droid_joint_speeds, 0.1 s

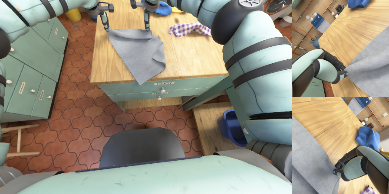R joints 106 30 -83 47 104 -78 65, 720 -74 856, -21 -1 -98, 98 0 -21, 1, tips 13 34 103, 16 48 105, 4 47 104. L joints 102 43 -82 63 93 -72 69, 724 136 860, -9 0 -100, -100 0 9, 0, tips 15 -35 103, 17 -48 105, 3 -47 105. Torso joints 140. Base. Head -6 54. Camera 200 -7 1219, 34 -6 -94, -10 -100 3

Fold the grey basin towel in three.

[0.01, 0.02, 0.02, -0.01, -0.01, 0.04, -0.03, 1.00, 0.000, 0.000, 0.000, 0.000, 0.000, 0.000, 0.000, 0.000, 0.000, 0.00, 0.00, 0.00, 0.00, 0.00, 0.00, 0.00, 1.00, 0.000, 0.000, 0.000, 0.000, 0.000, 0.000, 0.000, 0.000, 0.000, 0.000, 0.000, 0.000, 0.00, 0.00, 0.00]
